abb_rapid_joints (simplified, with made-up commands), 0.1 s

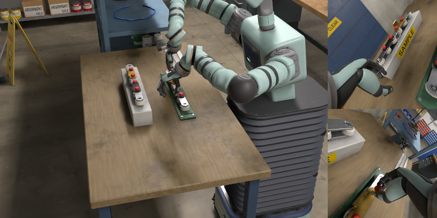R joints 120 65 -105 122 -118 110 -51, 433 -207 90, 0 20 -98, 1 -98 -20, 10, tips 13 28 104, 20 52 105, 5 49 105. L joints 93 64 -68 122 90 -85 88, 504 100 133, 0 0 -100, -94 34 0, 30, tips 13 -18 104, 20 -60 106, 5 -61 105. Torso joints 190. Base. Camera 771 1465 936, -15 -83 -53, -98 20 -4
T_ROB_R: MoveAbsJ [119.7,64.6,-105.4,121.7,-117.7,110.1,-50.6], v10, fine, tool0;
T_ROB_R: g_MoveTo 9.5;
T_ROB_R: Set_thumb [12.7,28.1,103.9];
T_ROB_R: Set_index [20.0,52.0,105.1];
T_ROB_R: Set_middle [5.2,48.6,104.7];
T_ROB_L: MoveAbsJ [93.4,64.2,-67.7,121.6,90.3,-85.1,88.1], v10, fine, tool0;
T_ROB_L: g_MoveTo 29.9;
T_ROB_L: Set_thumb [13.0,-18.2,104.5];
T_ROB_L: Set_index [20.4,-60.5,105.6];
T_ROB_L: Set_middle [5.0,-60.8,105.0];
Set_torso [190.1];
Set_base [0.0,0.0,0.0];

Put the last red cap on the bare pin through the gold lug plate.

T_ROB_R: MoveAbsJ [119.0,64.4,-105.2,121.9,-117.7,109.6,-49.6], v40, fine, tool0;
T_ROB_R: g_MoveTo 0.0;
T_ROB_R: Set_thumb [14.6,44.8,97.1];
T_ROB_R: Set_index [18.3,42.1,101.5];
T_ROB_R: Set_middle [4.8,41.7,101.8];
T_ROB_L: Set_thumb [13.1,-18.0,104.5];
T_ROB_L: Set_index [20.4,-60.6,105.5];
T_ROB_L: Set_middle [5.0,-60.3,105.0];
